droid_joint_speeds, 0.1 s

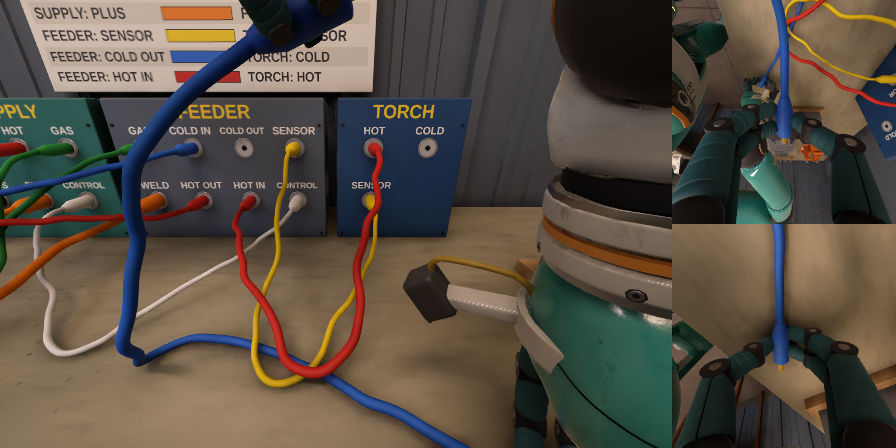R joints 98 49 -98 136 80 -77 136, 275 -126 17, 0 -14 -99, 88 -47 7, 12, tips 0 -18 144, 12 11 146, -12 11 146. L joints 108 65 -68 123 116 -65 -99, 343 19 260, 0 -47 -88, 100 -3 2, 12, tips 0 15 144, 12 -15 146, -12 -13 146. Torso joints 472. Base. Head 0 23. Camera 200 0 210, 92 0 -39, 0 -100 0

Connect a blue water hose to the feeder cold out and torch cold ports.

[0.00, 0.00, 0.00, 0.00, 0.00, 0.00, 0.00, 1.00, 0.000, 0.000, 0.000, 0.000, 0.000, 0.000, 0.000, 0.000, 0.000, 0.00, 0.00, 0.00, 0.00, 0.00, 0.00, 0.00, 1.00, 0.000, 0.000, 0.000, 0.000, 0.000, 0.000, 0.000, 0.000, 0.000, 0.000, 0.000, 0.000, 0.00, 0.00, 0.00]
